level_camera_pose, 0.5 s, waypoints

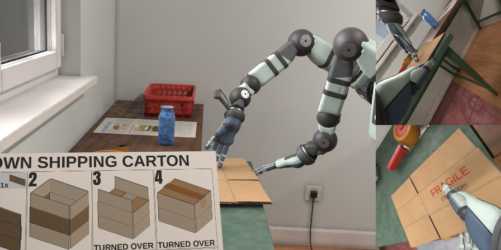R 127 416 1625, -3 21 -98, -39 90 21, 24, tips 47 87 63, 22 120 81, 6 126 89, -13 119 84. L 307 536 1622, -12 99 5, 93 13 -36, 25, tips 47 -87 63, 22 -121 81, 4 -130 85, -14 -121 82. Base. Camera 1274, 1 22 98, 100 -4 0
R532604656497521402461590521024t500500500i500500500m500500500r500500500 L577634656488599505593513464025t500500500i500500500m500500500r500500500 B500500500

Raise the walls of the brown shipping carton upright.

R532606656498519402462591519026t500500499i500499500m494504495r496504495 L575633655488599504593512464025m499501501r498499499
